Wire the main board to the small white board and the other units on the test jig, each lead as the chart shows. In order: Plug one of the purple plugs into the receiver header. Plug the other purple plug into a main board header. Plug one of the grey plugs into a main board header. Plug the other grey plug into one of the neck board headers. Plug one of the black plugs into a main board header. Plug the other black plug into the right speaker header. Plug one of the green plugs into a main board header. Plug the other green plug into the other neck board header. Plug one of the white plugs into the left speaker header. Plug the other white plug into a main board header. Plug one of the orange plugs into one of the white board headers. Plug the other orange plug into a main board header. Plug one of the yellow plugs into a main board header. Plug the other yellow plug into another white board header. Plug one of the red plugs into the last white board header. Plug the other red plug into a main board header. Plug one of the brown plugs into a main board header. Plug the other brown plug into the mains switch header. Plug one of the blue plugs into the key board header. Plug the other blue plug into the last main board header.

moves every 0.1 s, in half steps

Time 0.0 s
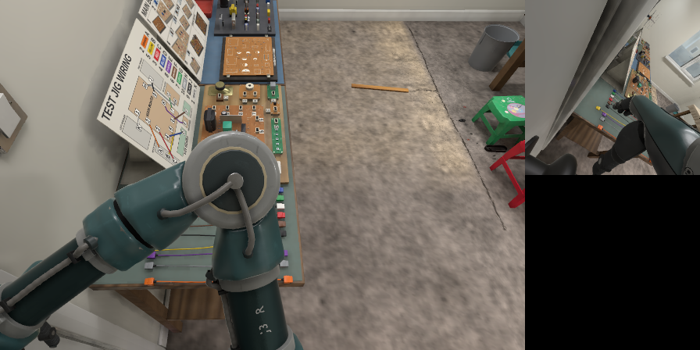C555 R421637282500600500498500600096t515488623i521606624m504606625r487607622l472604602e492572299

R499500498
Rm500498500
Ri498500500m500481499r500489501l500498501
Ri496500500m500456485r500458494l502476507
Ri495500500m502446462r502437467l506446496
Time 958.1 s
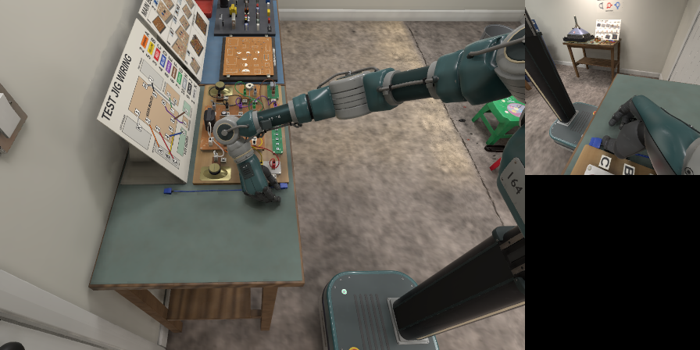C555 R513690367560580501502500400011t515529624i516565625m506544575r490541566l479540559e556624393

R512500497
R511500498
R511500498
R512500500t499499501
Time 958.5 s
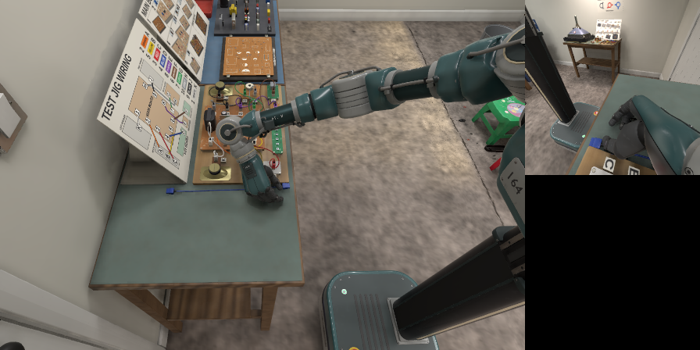C555 R515690367560580502502500400011t515529624i516565625m506544575r490541566l479540559e558625394

R512500500t499498501
R511500498
R512500497
R512500497
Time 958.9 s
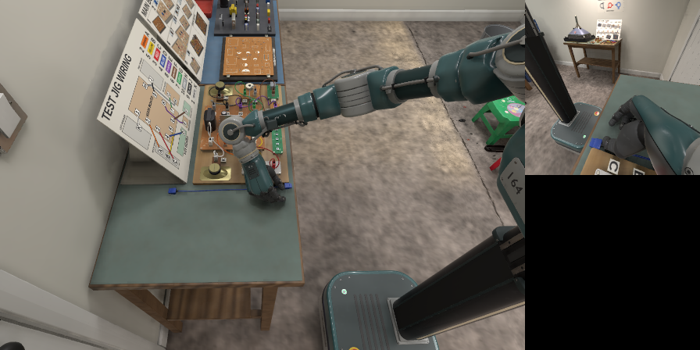C555 R517690367560580502502500400011t514528625i516565625m506544575r490541566l479540559e560625396

R509502499t501498500
hold
hold
hold
R506500499
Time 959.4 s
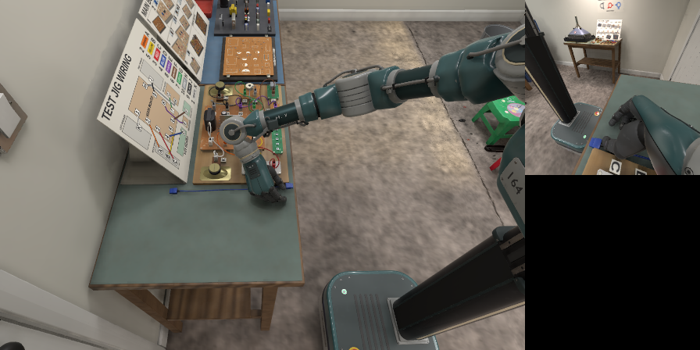C555 R517690367560580501502500400011t515528624i516565625m506544575r490541566l479540559e560625396

R509500499
R509500499
R509500499
R509500499t500499501
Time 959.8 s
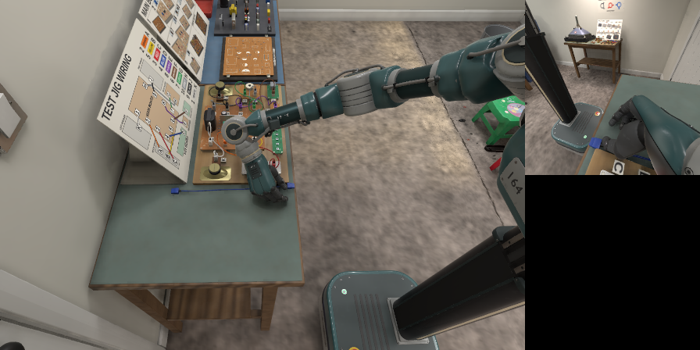C555 R519690368560580501502500400012t515528624i516565625m506544575r490541566l479540559e561625397

R508500498
R508500498499502498500
R511502498
R511502498
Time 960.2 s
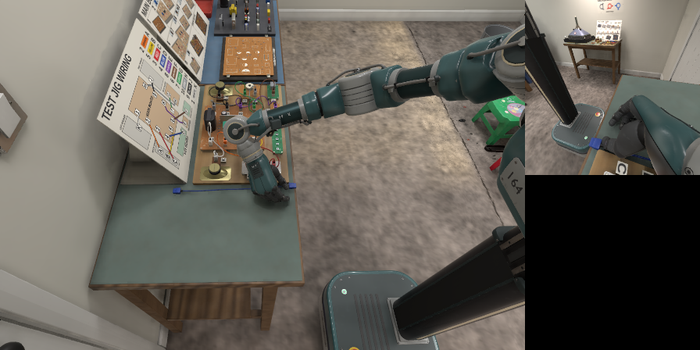C555 R520690367560580501502500400012t515528625i516565625m506544575r490541566l479540559e562626398

Rt500499500
hold
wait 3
R504500500t500500499
R504496500
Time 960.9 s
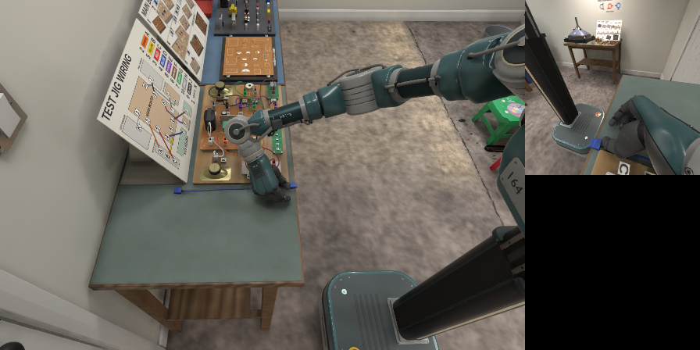C555 R520690368561580501502500400011t515528624i516565625m506544575r490541566l479540559e563626398

R502492499
R500490500
R500488500
R503488501
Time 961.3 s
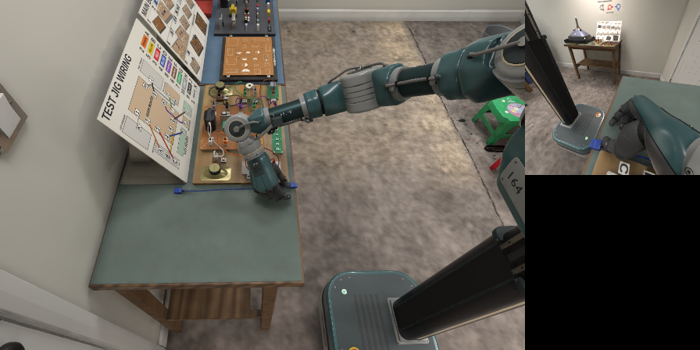C555 R520689368561580501501500400012t515528624i516565625m506544575r490541566l479540559e563625399

R505490504
R504492507
R504494507
R507496508
